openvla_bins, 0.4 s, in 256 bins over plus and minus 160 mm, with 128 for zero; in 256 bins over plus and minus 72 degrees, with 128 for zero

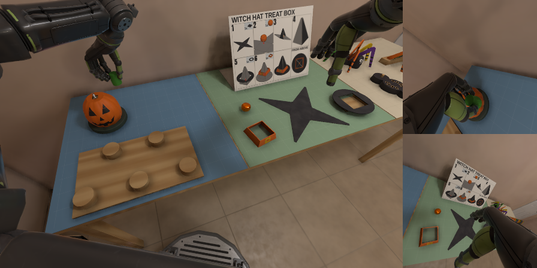R 288 -161 402, 0 62 79, 15 -78 61, 96, tips 15 -12 123, 21 106 124, 4 106 125, -13 107 122, -28 104 102. L -304 -205 591, 1 61 79, 97 20 -16, 22, tips 15 -25 125, 22 -62 126, 4 -63 126, -12 -56 122, -28 -57 109. Base. Camera 513, 0 -62 -79

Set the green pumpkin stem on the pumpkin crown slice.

128 128 128 128 128 128 255 128 128 128 128 128 128 128 128 128 128 128 128 128 128 128 86 150 112 129 113 109 20 128 128 128 128 128 128 128 128 128 128 128 128 128 128 128 128 128 128
